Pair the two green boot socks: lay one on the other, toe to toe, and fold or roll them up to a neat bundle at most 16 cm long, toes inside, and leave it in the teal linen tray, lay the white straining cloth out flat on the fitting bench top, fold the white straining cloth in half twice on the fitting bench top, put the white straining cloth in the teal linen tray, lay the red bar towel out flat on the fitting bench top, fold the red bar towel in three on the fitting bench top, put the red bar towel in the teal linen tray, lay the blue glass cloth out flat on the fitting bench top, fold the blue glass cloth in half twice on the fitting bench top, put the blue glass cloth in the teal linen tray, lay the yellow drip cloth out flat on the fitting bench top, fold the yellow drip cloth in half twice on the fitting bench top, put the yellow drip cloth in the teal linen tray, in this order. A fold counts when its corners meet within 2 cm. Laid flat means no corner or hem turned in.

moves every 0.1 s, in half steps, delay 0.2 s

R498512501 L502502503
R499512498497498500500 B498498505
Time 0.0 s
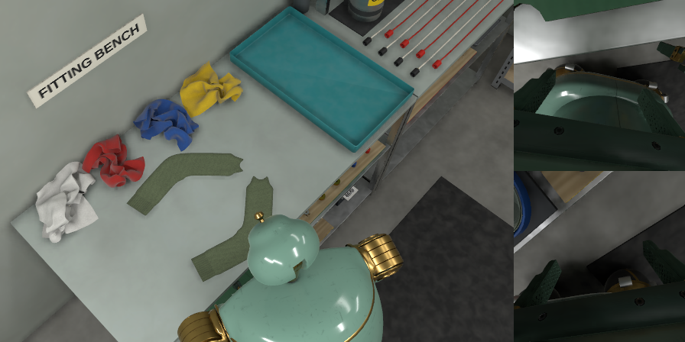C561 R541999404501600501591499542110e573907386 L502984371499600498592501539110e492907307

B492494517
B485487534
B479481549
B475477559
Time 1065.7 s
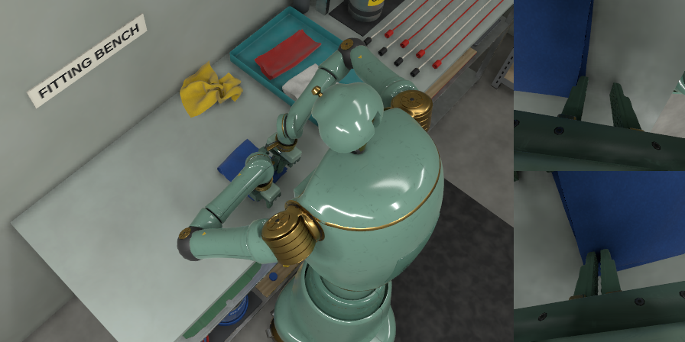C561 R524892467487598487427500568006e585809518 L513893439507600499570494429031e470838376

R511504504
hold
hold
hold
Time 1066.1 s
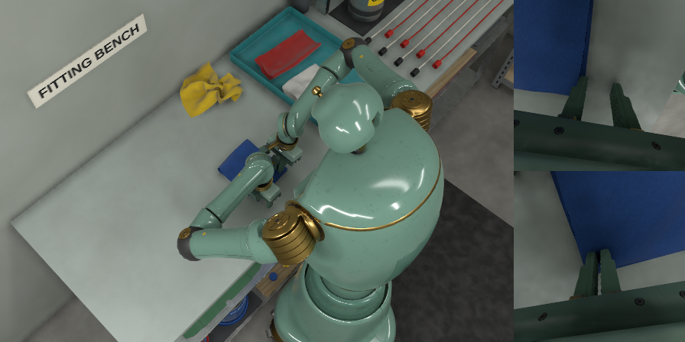C561 R525892468487598487427500568006e586809518 L513893439507600499570494429031e470838376

R504496499 L504498499
R504486499502500499503 L504490499497500500504
R505474496 L506478498
R505466494502500499508 L506468498497502500503
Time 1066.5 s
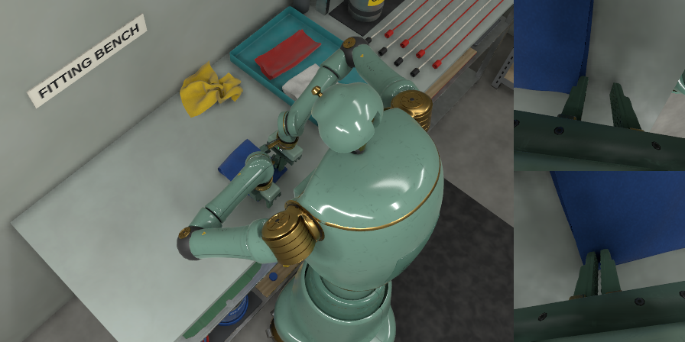C561 R525891469487598487427500568006e587809518 L513892439507600498570494429032e470838376

R503464498 L504462499
R503466500500500497510 L498460501497500500507
R498464504 L489458508
R492464506499500496510 L479458516500500500506
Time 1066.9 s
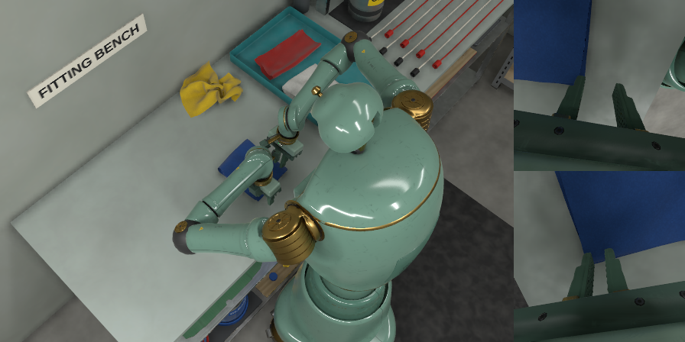C561 R525884469488598488427500569026e586804519 L513885439508600497570492429045e468834379

R490468510501500494500 L473462518
R488470514501500494510 L470466520499500498507
R486472518 L467472522
R484476519499500496508 L468476524500500500505
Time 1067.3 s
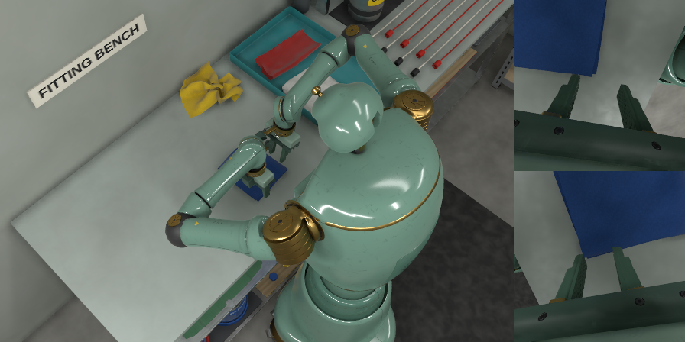C561 R523876472490599487427502569046e586797520 L507876442509600497570491429058e464826381

R484484519501498494500 L470482523500500500500
R484490519501498494507 L470486523502498499504e509504518
R484494519 L468488527
R483494518500498497506 L470490530500498500503
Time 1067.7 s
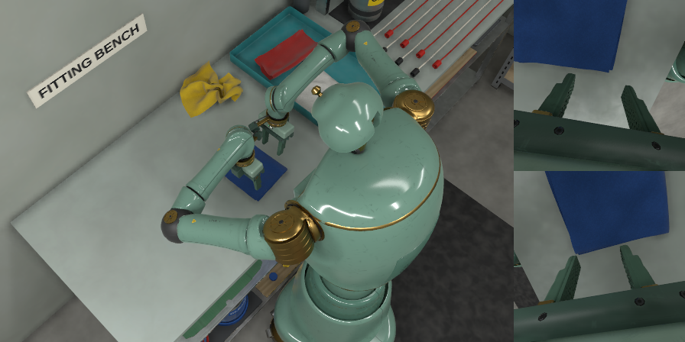C561 R519871476494599486427505568061e585793520 L500872447510599496570490429067e462821382

R483496518499496496500 L471492532501498502500
R484498519501496494505 L472494529503496500504
R485498516 L474494529
R487496512500498497503 L479494528
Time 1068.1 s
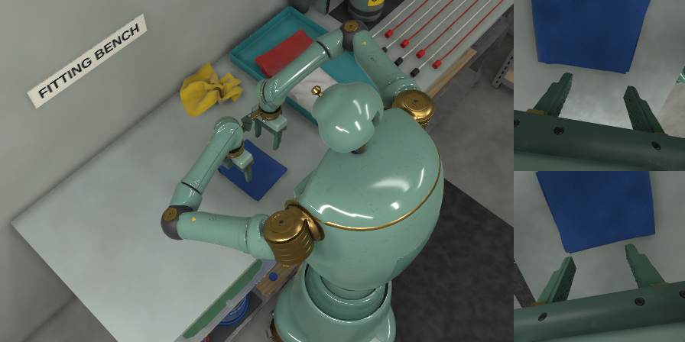C561 R514870481497599485426508567072e583792519 L492870454511599497571490431074e462820383

R492498509 L484496525
R494500505500498497500 L488500517
R500500500 L496500508
L504498502503500500504
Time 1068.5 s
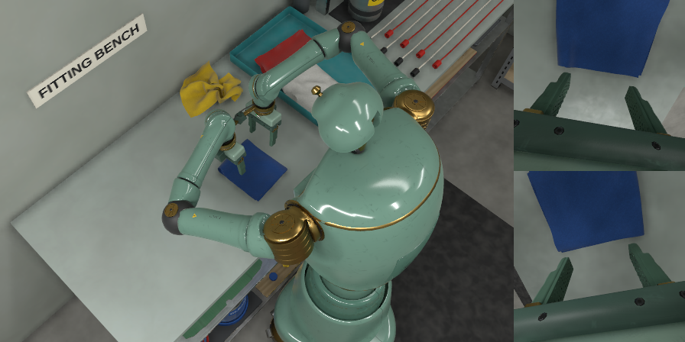C561 R511869484500599485426510566075e581792518 L487869459512599497572490431074e462819386

R507500492501498502500
hold
L509498498501502502497
hold
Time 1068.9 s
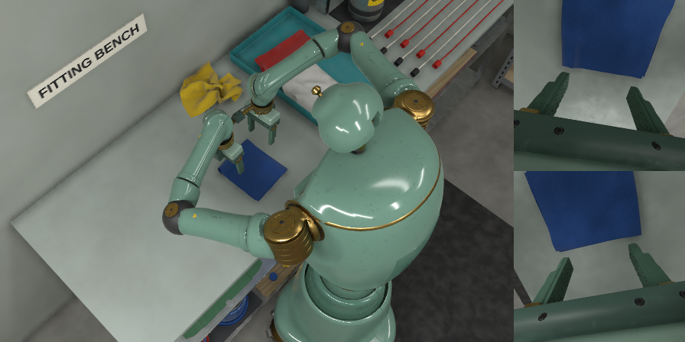C561 R510869485500599485425510566075e580792518 L486869460512599498573490432078e463819386

hold
hold
R501504494500496500500 L506500505
R494508495 L504506509504502502500
R488516497501494502500 L502512513504500502500
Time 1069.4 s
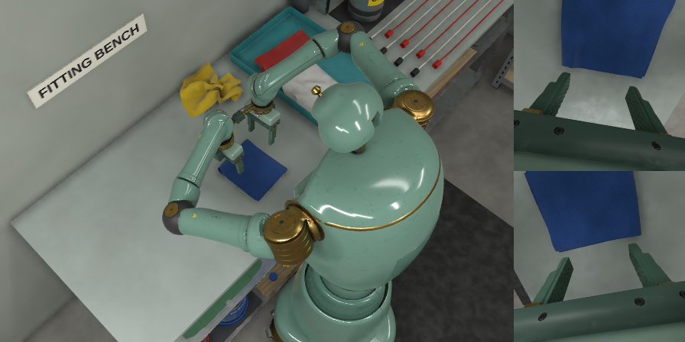C561 R510869485500599486425509566075e580792518 L486870460511599498573490432075e463819386

R486522498502494503500 L500516517505500504500
R483528498501494504500 L500522520505500504500
R482532496501494504503 L502526519507498502503
R484534492501492504500 L502528516507498502500
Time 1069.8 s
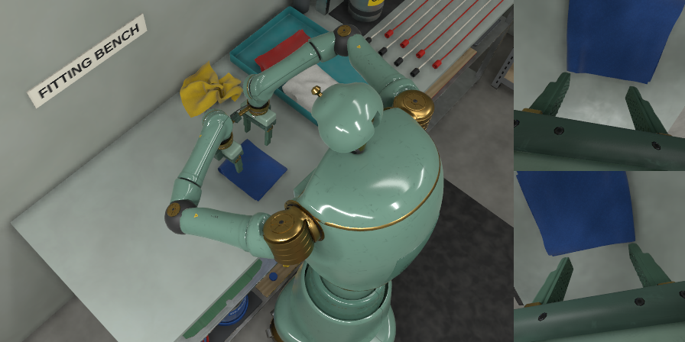C561 R507872486499599486424508564075e578795516 L485873463510599500573492432075e464821388

R488534491501492504497 L501528512507498502497
R494536489501492504500 L504528509507498502500
R502536486 L507530502505500504500
R505534486 L510526500e529528526
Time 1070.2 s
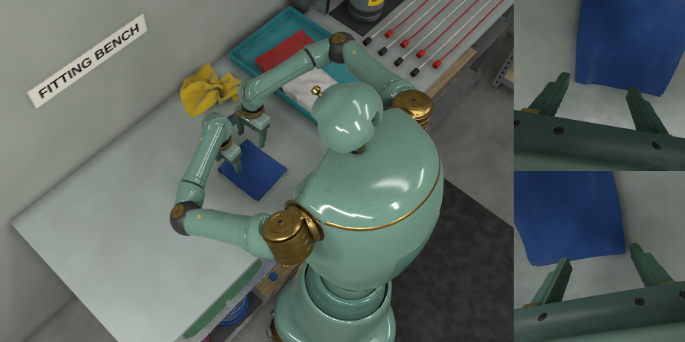C561 R502880488497599486422506562075e575801514 L483879467509600503575495434075e467826389

R508532484501494502500 L512524499504502502500
R508522481 L511520502
R509514478498494501503 L511512502503502500503
R508506481 L513502500
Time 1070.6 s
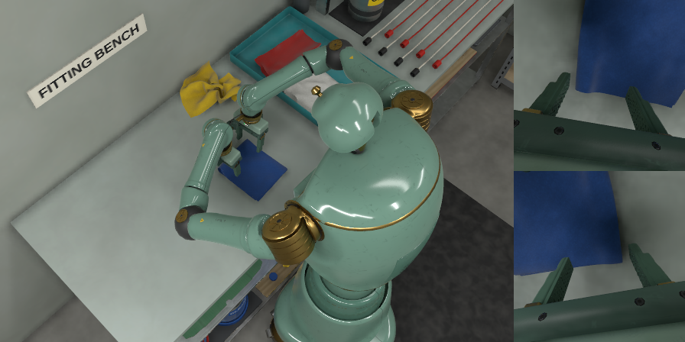C561 R501888489496599487421505561075e574806513 L483887467508600505576497435075e469831387

R510500480500496500497 L512496499503502500497
hold
hold
R509498478498494501500
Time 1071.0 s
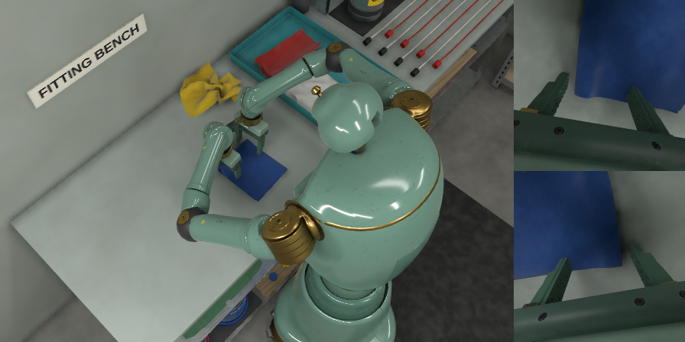C561 R501890489496599487421505562075e574807512 L482889467508600505576497436075e470832387

hold
hold
R509496476500494500503 L513492500501504502503
hold
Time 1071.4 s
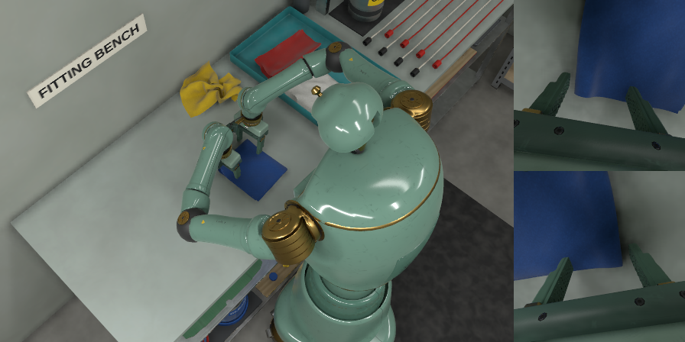C561 R500890489495599487422504562075e574808512 L482889467508600505577497436075e470832387

R510496477498494501497 L514492502503504500497
hold
hold
hold
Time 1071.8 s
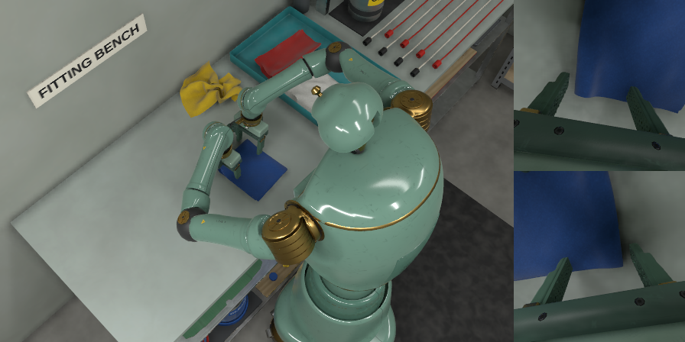C561 R500890489495599487422504562075e574807512 L482889467507600505576498435075e470832387

R509500478 L511496502
R509502478 L511498502
R510504477499494498503 L511500502502502499503
R510504477 L511502502
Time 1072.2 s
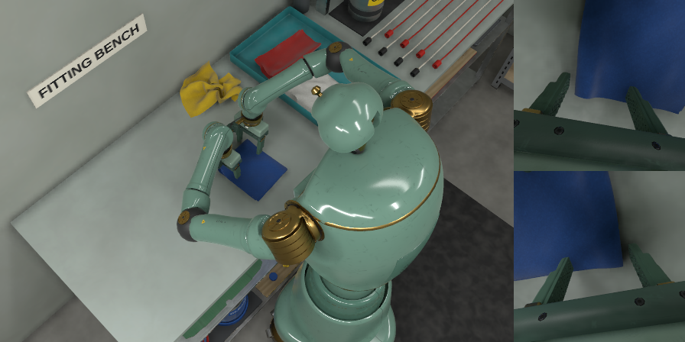C561 R501891489495599487422504562075e574808512 L482890467508600505576498435075e470832387

R510506477500494500497 L511504502503504500497
R510506477 L511504502
R510504477 L512502503
R509504478 L512500503
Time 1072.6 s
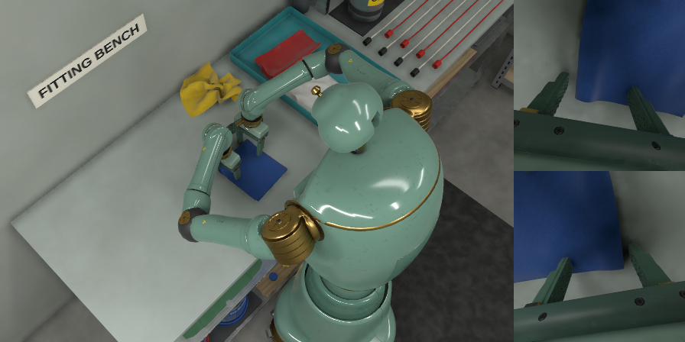C561 R501892489495599487422504562075e574809512 L482892467508600505576497435075e471833387

R510504477 L514500502
R510496477 L516490501
R509496478497492500503 L514490502
R508496477497494500503 L513492500503502500503
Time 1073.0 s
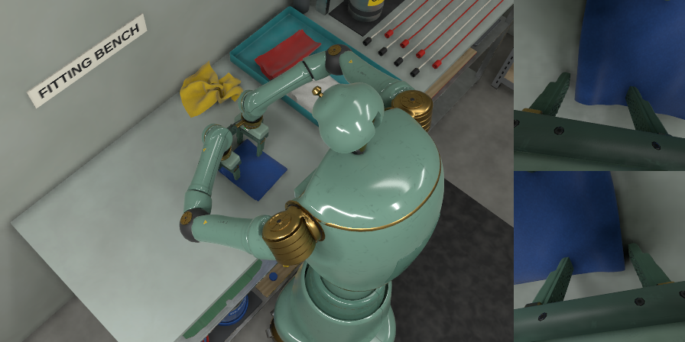C561 R501893489495599488422504562075e574809512 L482893468508600505576497435075e471834388

R509496476500494500503 L513492500503502500503
R510496473498492501497 L513492500503504500503
L514492502503504500497
hold
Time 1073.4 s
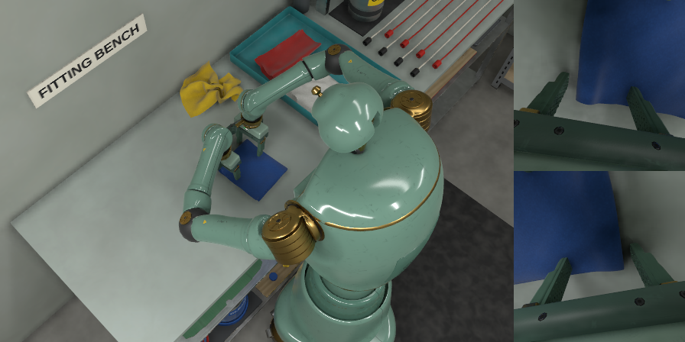C561 R501893489495599488422504562079e574809512 L482893468508600505577497436078e471834388

hold
R509498476
R510500477 L514494502
R509502478500494500503
R509502478499494498503 L514494502503504500503
R510502477499494498503
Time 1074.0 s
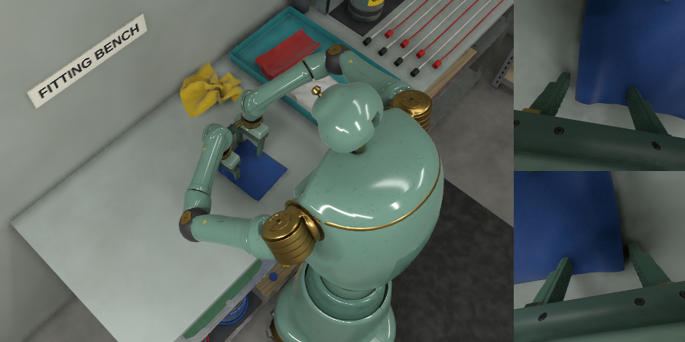C561 R501893489495599487421504562075e574810512 L482893468508600505577497436075e471834388

R510500473497492500497 L512496503503504500497
hold
hold
R510500473
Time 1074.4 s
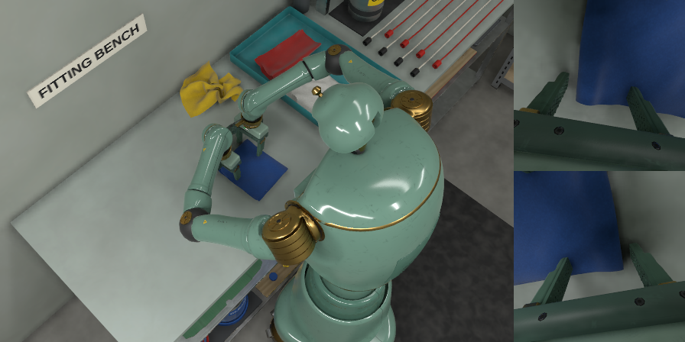C561 R500893489495599488422504562077e574810512 L482893468508600505576497435076e471834388

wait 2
L513496500504502502503
R510500473497492500503
R510500473497492500503 L511496502503504500497
L511496502
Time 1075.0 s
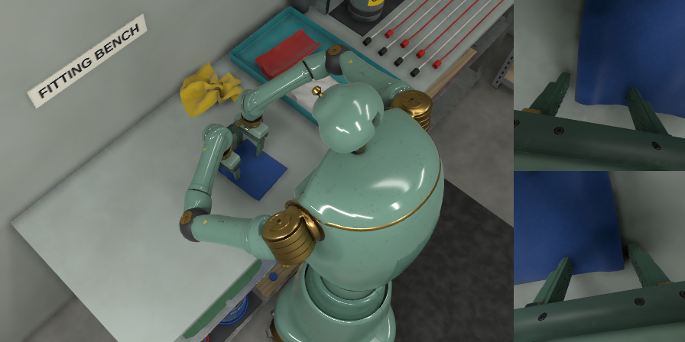C561 R500893490495599488422504562074e574810512 L482893468508600505576497436078e471834388

R511500472497492500497
hold
hold
R510500473500492500507
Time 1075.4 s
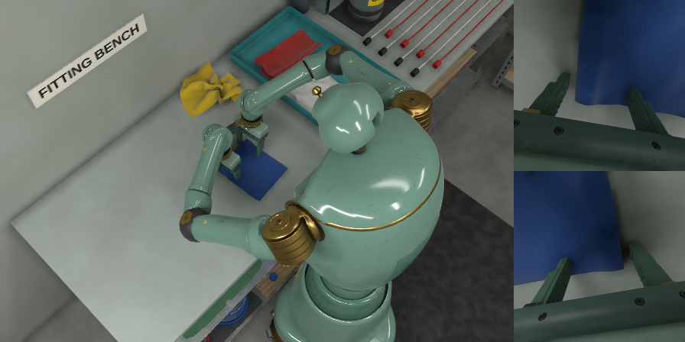C561 R500893490495599488422504562077e574810512 L482893468508600505576497435075e471834388

R510500473501494502500 L511496502503502500503
hold
R509500476500494503500 L511496502503504500497
R509502478500494503497 L513496500
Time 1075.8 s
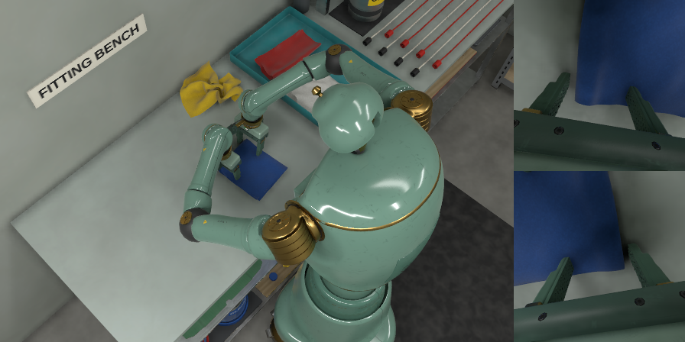C561 R501893489494599489422503562074e574809512 L482893468508600504577496436078e471834388

R509502478 L514496499503504500497
R510502480500494500497 L517494500503504500497
R512502479 L517494500503504500497
R512500479500496500497 L516496498503504500497
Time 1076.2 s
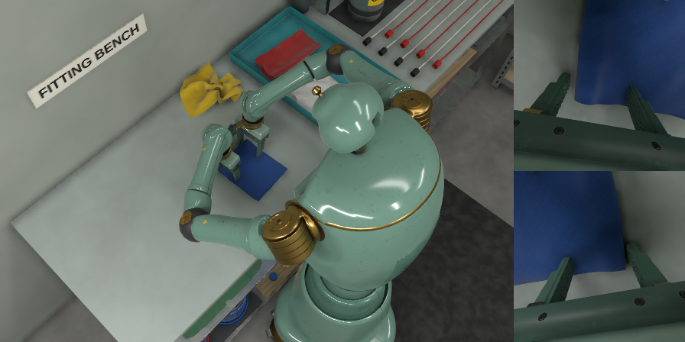C561 R501893489493599489421502562070e574810512 L482893467509600504577496436074e471834388

R512502479 L518496497503504500497
R510502480498496501497 L518496497503502500497
R513502480 L516496498503502500497
R513502480501496502497 L516496498503502500497
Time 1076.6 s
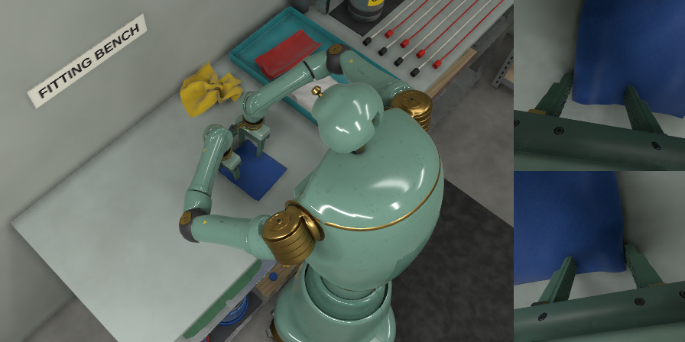C561 R501893488494599489421502562065e574809512 L483893467509600504576496435068e471834387

L516496498503504500497
R511502482500496500497 L515496496503504500497
R511502482 L515498496501502502497
R511502482498496501497 L513498498501502502497
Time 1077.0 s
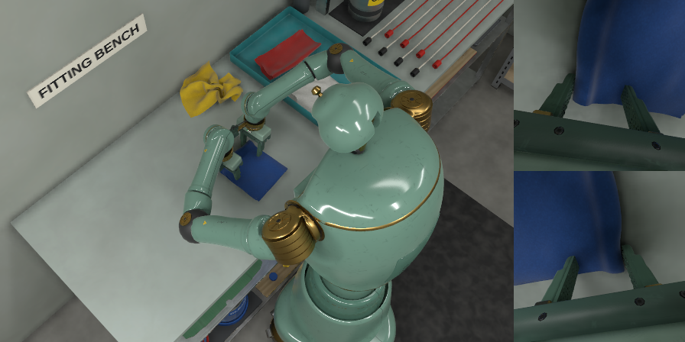C561 R502893488494599489422502562058e575809513 L484893466509600504576496436062e471834387

R511502482 L513498498503502500497
R511502482501496502497 L513498498503502500497
R511502482 L515498496503502500497
R510502483500496500497 L515498496503504500497
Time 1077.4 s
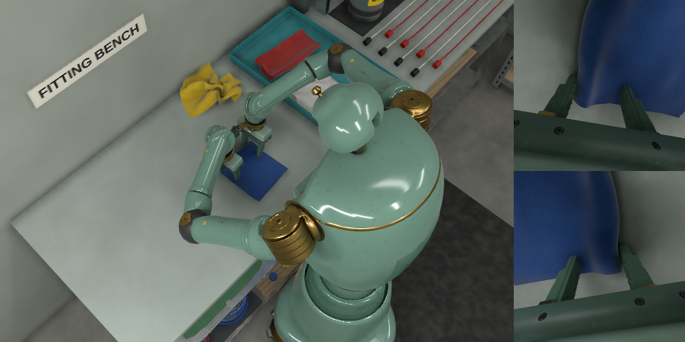C561 R503893487494599488421502562052e576809513 L484893466509600504577496436055e471834387

R511502484 L513498498501502502497
R511502484498498501497 L513498498501502502497
R511502484 L513498498503502500497
R511502484500496500497 L512498496503502500497
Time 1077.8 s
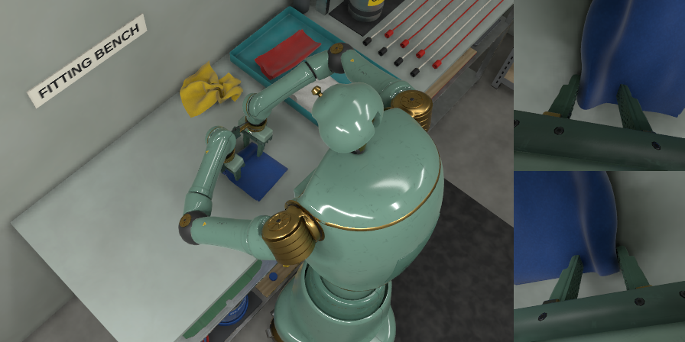C561 R504893486494599489421502562046e576809513 L485893465509600504577496436049e471834386

R511502484 L512500496501502502497
R511502484501498502497 L512500496501502502497
R511502484 L512498496501502502497
R509504486500496500497 L512500496501502502497
